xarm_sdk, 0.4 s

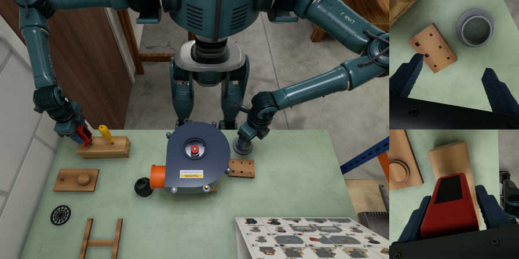R 344 -483 922, 0 0 -100, -100 -2 0, 56. L 370 131 923, 0 0 -100, -64 77 0, 79. Base. Camera 736 -60 1635, -50 -1 -87, 0 100 -1
right.set_servo_cartesian([344.3, -482.7, 922.4, 179.9, -0.2, -88.7])
right.set_gripper_position(430)
left.set_servo_cartesian([369.9, 131.0, 922.8, -180.0, 0.0, -140.1])
left.set_gripper_position(613)
base.move(0.0, 0.0, 0.0)

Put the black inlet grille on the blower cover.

right.set_servo_cartesian([344.1, -482.8, 925.2, 179.9, -0.1, -88.7])
right.set_gripper_position(432)
left.set_servo_cartesian([370.1, 130.8, 923.0, -180.1, 0.0, -140.1])
base.move(0.1, 0.0, 0.0)
